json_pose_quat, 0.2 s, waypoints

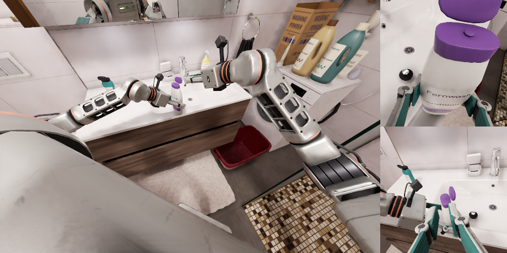R 574 233 1100, 34 82 -45, 92 -39 -2, 20. L 624 328 916, 71 -33 -63, -42 -91 0, 67. Head 24 49. Camera 123 32 1364, 60 27 -75, 41 -91 0
{"right": {"position": [0.574, 0.233, 1.100], "rotation": [0.296, -0.713, -0.467, -0.431], "gripper": 0.020}, "left": {"position": [0.624, 0.328, 0.916], "rotation": [0.093, 0.881, -0.192, 0.422], "gripper": 0.067}, "head": [0.420, 0.848]}

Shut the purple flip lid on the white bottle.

{"right": {"position": [0.629, 0.264, 1.097], "rotation": [0.265, -0.737, -0.457, -0.421], "gripper": 0.010}, "left": {"position": [0.627, 0.325, 0.903], "rotation": [0.095, 0.880, -0.196, 0.422], "gripper": 0.057}}
